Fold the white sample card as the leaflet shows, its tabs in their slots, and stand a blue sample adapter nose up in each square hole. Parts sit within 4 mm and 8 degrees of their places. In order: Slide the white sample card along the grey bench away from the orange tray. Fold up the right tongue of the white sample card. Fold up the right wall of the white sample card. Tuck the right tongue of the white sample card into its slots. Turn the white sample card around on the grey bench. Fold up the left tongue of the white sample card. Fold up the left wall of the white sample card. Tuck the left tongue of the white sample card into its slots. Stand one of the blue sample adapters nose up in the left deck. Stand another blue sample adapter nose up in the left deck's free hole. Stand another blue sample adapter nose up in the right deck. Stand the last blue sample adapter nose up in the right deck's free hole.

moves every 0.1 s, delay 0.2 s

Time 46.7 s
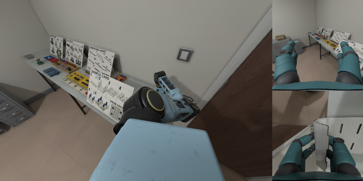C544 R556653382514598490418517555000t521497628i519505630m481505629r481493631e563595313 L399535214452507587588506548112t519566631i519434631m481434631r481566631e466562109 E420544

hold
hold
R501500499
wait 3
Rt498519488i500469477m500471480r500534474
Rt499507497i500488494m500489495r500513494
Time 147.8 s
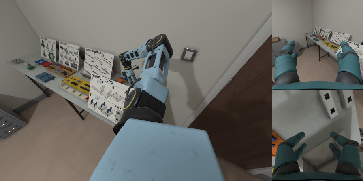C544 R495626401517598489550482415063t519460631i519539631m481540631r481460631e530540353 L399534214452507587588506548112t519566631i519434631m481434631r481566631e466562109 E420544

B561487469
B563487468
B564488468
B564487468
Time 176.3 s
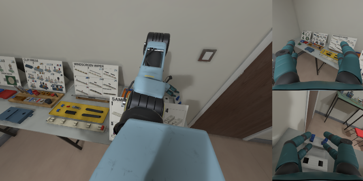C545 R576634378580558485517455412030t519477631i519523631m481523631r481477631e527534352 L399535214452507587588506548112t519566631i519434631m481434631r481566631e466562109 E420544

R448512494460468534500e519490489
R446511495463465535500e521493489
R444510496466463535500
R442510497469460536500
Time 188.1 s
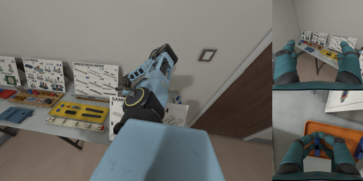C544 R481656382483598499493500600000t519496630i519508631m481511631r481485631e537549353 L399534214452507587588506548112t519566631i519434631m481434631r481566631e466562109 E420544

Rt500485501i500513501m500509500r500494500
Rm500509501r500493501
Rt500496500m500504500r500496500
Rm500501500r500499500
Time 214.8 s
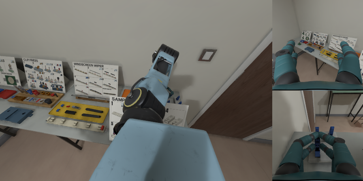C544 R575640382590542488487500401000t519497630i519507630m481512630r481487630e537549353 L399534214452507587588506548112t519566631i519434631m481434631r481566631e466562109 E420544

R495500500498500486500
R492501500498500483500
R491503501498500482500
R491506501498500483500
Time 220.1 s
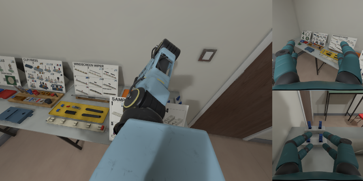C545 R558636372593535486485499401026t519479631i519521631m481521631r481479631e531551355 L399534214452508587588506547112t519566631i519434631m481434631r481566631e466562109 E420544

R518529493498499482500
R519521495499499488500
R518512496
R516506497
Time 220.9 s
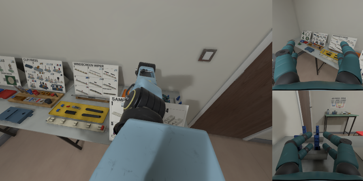C544 R568647368599505486486500401026t519479631i519521631m481521631r481479631e518570357 L399534214452507587588506548112t519566631i519434631m481434631r481566631e466562109 E420544

hold
R501500501
R502500502
hold
hold
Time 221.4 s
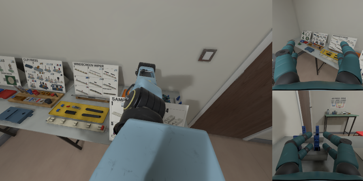C544 R568647368599505486486500401026t519479631i519521631m481521631r481479631e518571357 L399534214452507587588506548112t519566631i519434631m481434631r481566631e466562109 E420544

hold
hold
Rt500506500i500495500m500495500r500505500
hold
Rt500506500m500495500
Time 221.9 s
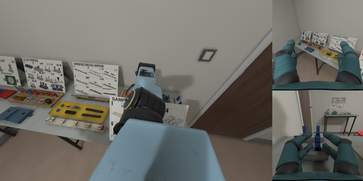C544 R568647368599505486486500401025t519479631i519521631m481521631r481479631e518571357 L399534214452507587588506548112t519566631i519434631m481434631r481566631e466562109 E420544

Rt500506500i500495500m500495500r500505500
Rt500506500i500495500m500495500r500504500
Rt500506500i500495500m500495500r500504500
Rt500506500i500495500m500497500r500502500
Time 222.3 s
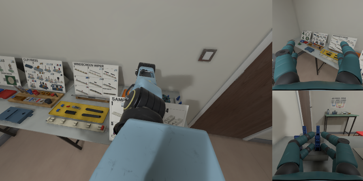C544 R568647368599505486486500401009t519489631i519514631m481515631r481485631e518571357 L399534214452507587588506548112t519566631i519434631m481434631r481566631e466562109 E420544

Rt500506500i500495500m500500499r500499500
Ri500495500m500500499r500500499
Ri500495500
Ri500495500r500501500
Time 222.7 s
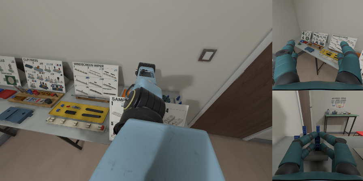C544 R568647368599505486486500401000t519494632i519509631m481515631r481484631e518571357 L399534214452507587588506548112t519566631i519434631m481434631r481566631e466562109 E420544

Rt500504498i500496498m500496499r500504499
Rt500507497i500492496m500491497r500509497
Rt500510495i500488493m500486495r500514495
Rm500487495r500513495
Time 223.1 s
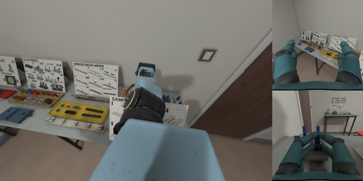C544 R568647368599505486486500401000t519495631i519508631m481514631r481486631e518571357 L399534214452507587588506548112t519566631i519434631m481434631r481566631e466562109 E420544

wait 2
R501499499
R502499499
R503499498
R504499497
hold
R502500498
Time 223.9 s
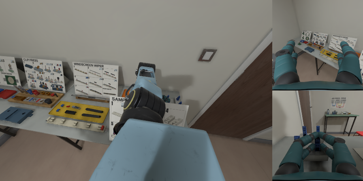C544 R569647368599505486486500401000t519496631i519507631m481513631r481486631e518570357 L399534214452507587588506548112t519566631i519434631m481434631r481566631e466562109 E420544

hold
hold
hold
Rm500488495
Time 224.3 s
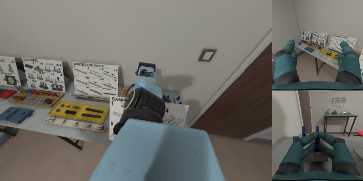C544 R569647368599505486486500401000t519496631i519507631m481513631r481486631e518570357 L399534214452507587588506548112t519566631i519434631m481434631r481566631e466562109 E420544

Rt500502498i500494497m500493497r500507497
R500500500t500491500i500505499m500502499r500499499
Rt500483500i500513500m500508500r500493500
Ri500514501m500509501r500492501
Rr500493501
Rm500504500
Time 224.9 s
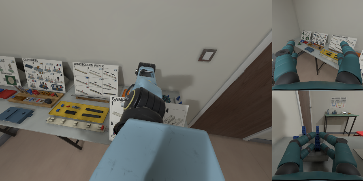C544 R569647368599505486486500401021t519481631i519518631m481520631r481481631e518571357 L399534214452507587588506548112t519566631i519434631m481434631r481566631e466562109 E420544

Rm500501500r500499500
hold
R500499499
R497498500
R486496502500500501500
R477493504500500502500
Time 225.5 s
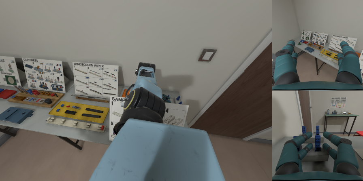C544 R569647368599505486486500401026t519479631i519521631m481522631r481478631e518570357 L399534214452507587588506548112t519566631i519434631m481434631r481566631e466562109 E420544

R479494504
hold
R495497501
hold
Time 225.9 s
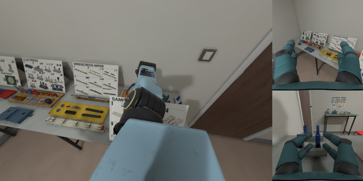C544 R563646369599506486486500401026t519479631i519521631m481522631r481478631e518569357 L399534214452507587588506548112t519566631i519434631m481434631r481566631e466562109 E420544

hold
hold
R498500514
R496499529
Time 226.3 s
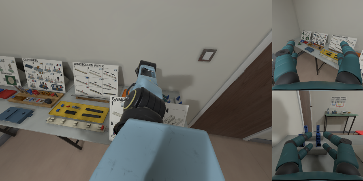C544 R562645369599506486486500401026t519479631i519521631m481522631r481478631e518568357 L399534214452507587588506548112t519566631i519434631m481434631r481566631e466562109 E420544

R500500539
R507500539
R517503527500499499500
R524505513500499498500
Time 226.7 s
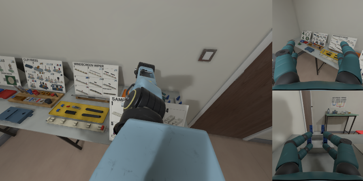C545 R562645380599506485485500401026t519479631i519521631m481522631r481478631e516572357 L399534214452507587588506548112t519566631i519434631m481434631r481566631e466562109 E420544

R525505503
R521504499
R513502498
R507501499
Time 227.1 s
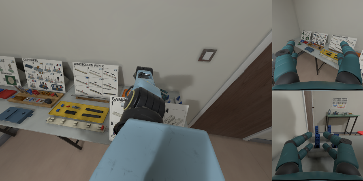C545 R568647382599504485485500401026t519479631i519521631m481522631r481478631e515576356 L399534214452507587588506547112t519566631i519434631m481434631r481566631e466562109 E420544

hold
hold
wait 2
Rt500504500i500495500m500495500r500505500
hold
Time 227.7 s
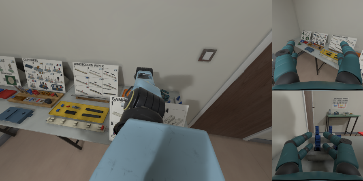C545 R570647382599504486486500401026t519479631i519521631m481522631r481478631e515576356 L399534214452507587588506548112t519566631i519434631m481434631r481566631e466562109 E420544

Rt500504500i500495500m500495500r500505500
Rt500504500i500495500m500495500r500505500
Rt500504500i500495500m500495500r500505500
Rt500504500i500495500m500495500r500505500
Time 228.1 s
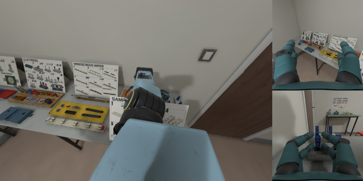C545 R570647382599504486486500401015t519484631i519516631m481516631r481484631e515576356 L399534214452507587588506548112t519566631i519434631m481434631r481566631e466562109 E420544

Rt500504500i500495500m500495500r500505500
Rt500504501i500495500m500500499r500500499
Rt500504500i500495500m500500499r500500499
Rt500505500i500495500
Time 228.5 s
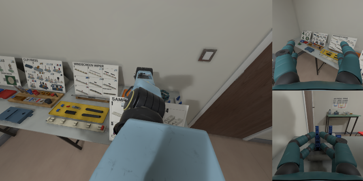C545 R570647382599504486486500401005t519489631i519510631m481515632r481486632e515576356 L399534214452507587588506548112t519566631i519434631m481434631r481566631e466562109 E420544

Rt500506500i500495500
hold
Rt500502499i500496498m500495499r500505499
Rt500504497i500491495m500490497r500510497
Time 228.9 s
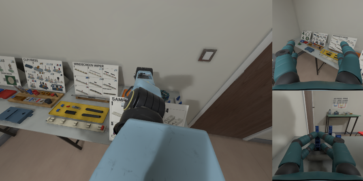C545 R570647382599504486486500401000t519493631i519507632m481514631r481486631e515576356 L399534214452507587588506548112t519566631i519434631m481434631r481566631e466562109 E420544

Rt500506496i500487493m500486495r500514495
Rt500506496
hold
Rt500506497m500488495
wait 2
R502499499
hold
R504498499
R504499500
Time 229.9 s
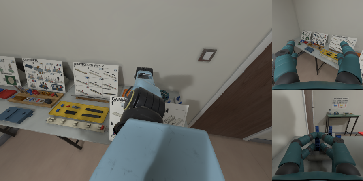C545 R570647382599504486486500401000t519493630i519505630m481513631r481487631e516576356 L399534214452507587588506548112t519566631i519434631m481434631r481566631e466562109 E420544

hold
R502500499
hold
R501500499
